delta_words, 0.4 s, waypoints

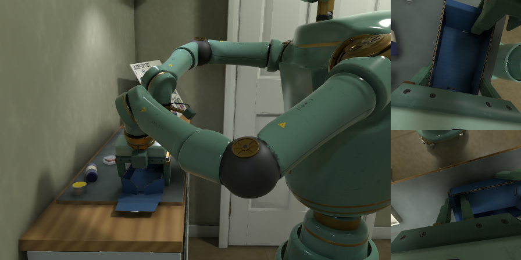R -94 310 825, 0 100 -3, -2 -3 -100, 22. L -117 324 716, 1 94 34, 100 0 -2, 95. Base. Camera 349, 0 26 96, 100 -1 0

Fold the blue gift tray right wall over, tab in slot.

R down 4 away 6 tipaway 2 close 5 L down 6 tipaway 0 close 6 B500500500
